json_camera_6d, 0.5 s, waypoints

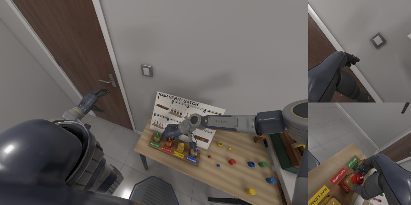R 96 231 638, 0 68 74, -99 -9 9, 20, tips 14 29 124, 24 64 125, 5 64 125, -10 40 62, -21 39 55. L -286 -5 595, 27 -1 96, -27 96 9, 96, tips 15 12 123, 21 -106 124, 4 -106 125, -13 -107 122, -28 -104 102. Base. Camera 731, 0 -67 -74
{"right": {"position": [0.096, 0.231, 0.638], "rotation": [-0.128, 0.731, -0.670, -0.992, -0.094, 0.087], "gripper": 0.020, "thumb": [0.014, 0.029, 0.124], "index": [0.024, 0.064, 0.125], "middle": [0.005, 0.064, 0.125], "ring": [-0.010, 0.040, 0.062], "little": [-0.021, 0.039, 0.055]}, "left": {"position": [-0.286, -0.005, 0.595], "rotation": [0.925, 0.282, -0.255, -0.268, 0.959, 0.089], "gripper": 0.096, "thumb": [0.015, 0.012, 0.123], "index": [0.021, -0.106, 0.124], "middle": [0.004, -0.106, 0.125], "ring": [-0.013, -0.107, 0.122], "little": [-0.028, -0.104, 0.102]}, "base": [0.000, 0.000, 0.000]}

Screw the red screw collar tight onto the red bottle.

{"right": {"position": [0.094, 0.229, 0.638], "rotation": [-0.854, 0.382, -0.353, -0.520, -0.639, 0.566], "gripper": 0.005, "thumb": [0.019, 0.060, 0.110], "index": [0.021, 0.048, 0.119], "middle": [0.005, 0.047, 0.117], "ring": [-0.010, 0.041, 0.057], "little": [-0.021, 0.040, 0.052]}, "left": {"position": [-0.288, -0.005, 0.596], "rotation": [0.925, 0.282, -0.254, -0.268, 0.959, 0.089], "gripper": 0.096, "thumb": [0.015, 0.012, 0.123], "index": [0.021, -0.106, 0.124], "middle": [0.004, -0.106, 0.125], "ring": [-0.013, -0.107, 0.122], "little": [-0.028, -0.104, 0.102]}, "base": [0.000, 0.001, 0.000]}
